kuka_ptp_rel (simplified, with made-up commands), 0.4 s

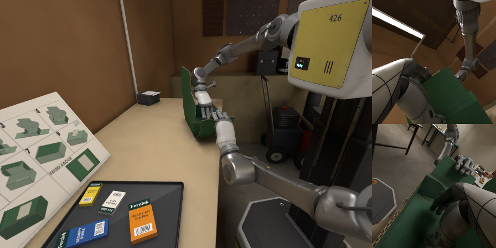R joints 21 74 -47 109 -72 51 107, 408 -256 890, 0 7 -100, 0 100 7, 49, tips 13 18 134, 25 84 136, 6 84 135, -12 84 131. L joints 35 36 -85 103 28 43 10, 407 -101 943, 1 -97 -24, 0 24 -97, 58, tips 12 -8 133, 25 -82 135, 6 -82 136, -12 -83 131. Torso joints 784. Camera 636 527 1263, -14 -89 -43, -98 17 -4

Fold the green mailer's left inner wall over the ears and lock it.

R: PTP_REL {A1 0.58, A2 2.68, A3 1.24, A4 1.90, A5 1.77, A6 1.29, A7 0.50}
R: GRIP(49.3)
L: GRIP(57.5)
